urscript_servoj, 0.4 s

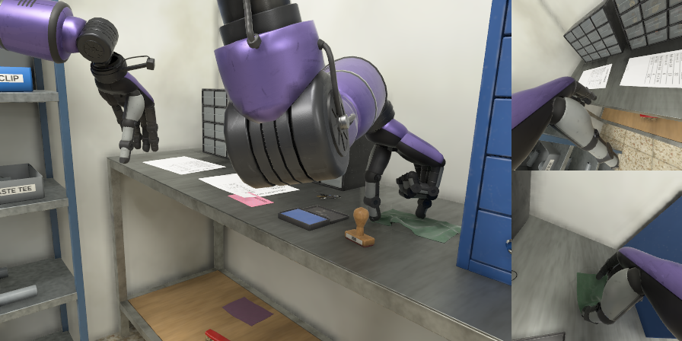R joints 2 15 17 95 -17 -80 57, 606 -751 906, 0 0 -100, 30 -95 0, 62, tips 26 22 218, 26 145 219, 11 76 130, -17 70 116, -37 68 105. L joints 63 13 -92 87 25 -74 85, 764 -25 1007, 0 0 -100, -100 0 0, 168, tips 26 19 216, 37 -182 218, 7 -183 219, -22 -184 213, -49 -181 180. Torso joints 796. Camera -349 -502 1207, 97 11 -22, 11 -99 1
servoj([0.0433, 0.2558, 0.2886, 1.6601, -0.2952, -1.3982, 0.9996]) # right
rq_move(160) # right
set_thumb([0.026, 0.022, 0.218]) # right
set_index([0.026, 0.145, 0.219]) # right
set_middle([0.011, 0.076, 0.130]) # right
set_ring([-0.017, 0.070, 0.116]) # right
set_little([-0.037, 0.068, 0.105]) # right
servoj([1.0919, 0.2321, -1.6089, 1.5221, 0.4411, -1.2999, 1.4871]) # left
rq_move(0) # left
set_thumb([0.026, 0.019, 0.216]) # left
set_index([0.037, -0.182, 0.218]) # left
set_middle([0.007, -0.183, 0.219]) # left
set_ring([-0.022, -0.184, 0.213]) # left
set_little([-0.049, -0.181, 0.180]) # left
set_torso([0.796])

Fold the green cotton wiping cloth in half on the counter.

servoj([0.0478, 0.2489, 0.2844, 1.6532, -0.3031, -1.4100, 1.0044]) # right
rq_move(141) # right
set_thumb([0.026, 0.013, 0.218]) # right
set_index([0.026, 0.153, 0.219]) # right
set_ring([-0.018, 0.070, 0.116]) # right
set_little([-0.036, 0.068, 0.105]) # right
